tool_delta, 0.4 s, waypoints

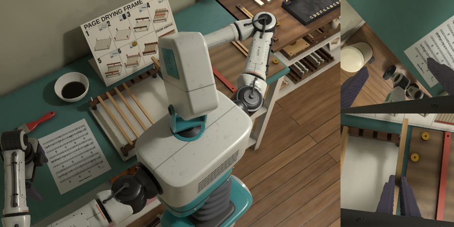R -21 1295 1027, -19 94 29, 83 0 56, 11. L -458 1224 542, 0 100 0, -2 0 100, 128. Base. Camera 1438, -1 84 55, 100 2 0

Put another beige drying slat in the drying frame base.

R486383504501500500496 L500500500500500500500 B500500500
